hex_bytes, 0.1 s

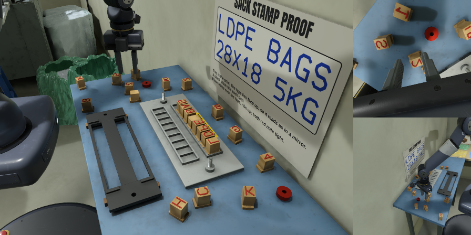R -158 384 795, 1 100 0, 100 -1 -5, 36. Camera 460, 0 59 81, 100 1 0

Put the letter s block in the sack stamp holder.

87275B82B7FF80985CAC2
